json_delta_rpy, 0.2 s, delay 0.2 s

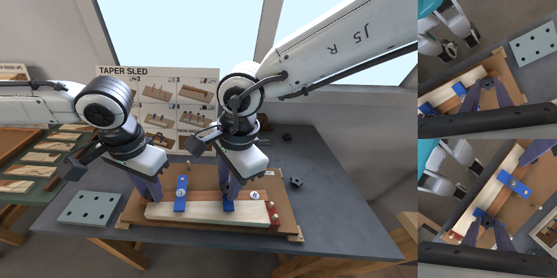R 363 -38 85, 0 0 -100, 88 47 0, 34. L 352 157 66, 0 0 -100, 36 93 0, 34. Base. Camera 153 3 441, 74 3 -67, 3 -100 0

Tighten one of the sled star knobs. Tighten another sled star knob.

{"right": {"rotation": {"roll": 0.0, "pitch": -0.1, "yaw": -18.3}, "grip": 0.22}, "left": {"position": {"x": -0.6, "y": -0.2, "z": -0.2}, "rotation": {"roll": -0.2, "pitch": 0.2, "yaw": -16.0}, "grip": 0.22}}
